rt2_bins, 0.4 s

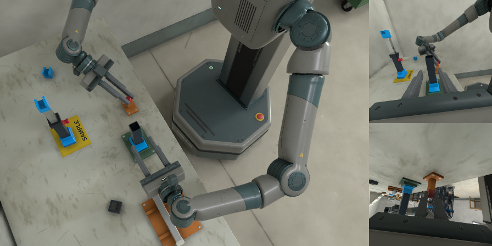R 541 -69 828, -29 82 -50, -94 -34 0, 17. L 621 126 893, -17 -96 -23, -98 18 0, 50. Base. Camera 792 447 1914, -29 -27 -92, -76 65 6

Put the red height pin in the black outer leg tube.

0 128 128 159 127 127 129 255 136 152 121 182 117 127 156 128 128 128
